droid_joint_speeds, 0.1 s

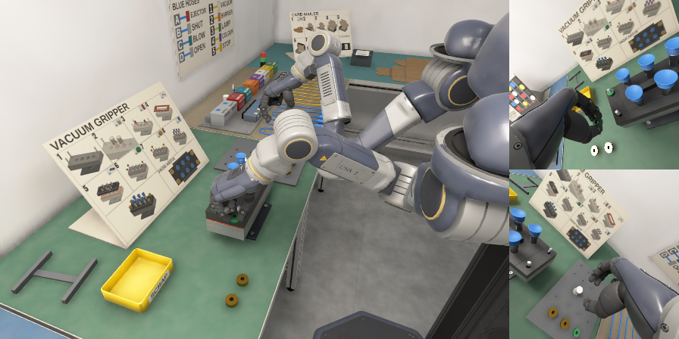R joints -21 50 45 111 -14 -115 -43, 490 -248 993, 1 0 -100, 98 21 1, 32, tips 15 23 124, 24 70 125, 7 70 126, -10 40 66, -21 39 60. L joints -75 56 73 121 -53 -85 -18, 444 135 950, 0 0 -100, -98 -21 0, 8, tips 14 -33 125, 24 -55 125, 7 -57 125, -10 -41 59, -21 -40 54. Torso joints 555. Base. Camera 210 572 1411, 32 -75 -57, -92 -40 0

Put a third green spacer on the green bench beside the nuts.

[0.01, 0.02, -0.01, -0.01, -0.01, -0.02, 0.00, 0.66, 0.000, 0.000, 0.000, 0.000, 0.000, 0.000, 0.000, 0.000, 0.000, 0.000, 0.000, 0.000, 0.000, 0.000, 0.000, 0.27, -0.04, 0.31, 0.19, 0.43, -0.08, -0.76, 1.00, 0.000, 0.000, 0.000, 0.000, 0.000, 0.000, 0.000, 0.000, 0.000, 0.000, 0.000, 0.000, 0.000, 0.000, 0.000, -0.007, 0.000, 0.000, 0.00]
